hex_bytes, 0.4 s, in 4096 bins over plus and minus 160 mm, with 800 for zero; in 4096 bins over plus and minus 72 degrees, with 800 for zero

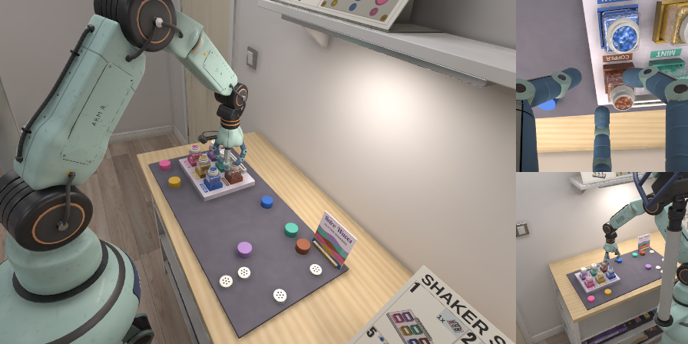R -45 553 772, 1 100 1, 5 -1 100, 48, tips 0 -32 146, 28 16 146, -28 16 146. Base. Camera 685, 6 60 80, 99 -10 0

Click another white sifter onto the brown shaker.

6A92E98F680380081CA888007FB80D800800800800800800800800800
